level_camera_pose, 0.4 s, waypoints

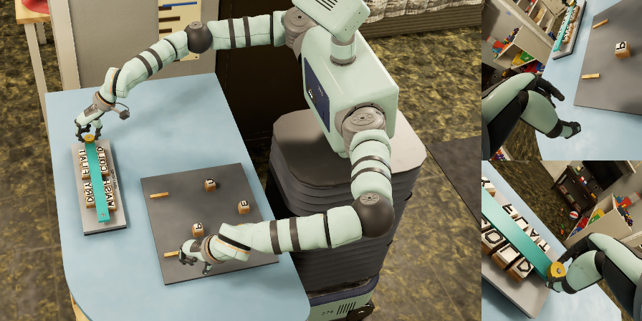R -344 1254 1262, -1 100 0, -94 -1 -33, 15, tips 12 20 105, 13 59 105, 5 37 59. L -17 1203 805, 0 100 0, 90 0 -43, 27, tips 12 -12 104, 13 -67 105, 5 -36 62. Base. Camera 1308, 5 72 69, 100 -8 0
R414813565499600500406499467015t500500500i500500500m500500500 L496801451500600500590500457027t500500500i500500500m500500500 B500500500

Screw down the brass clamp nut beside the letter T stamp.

R414813566499600500406499467019t490500500i511501500m500500499
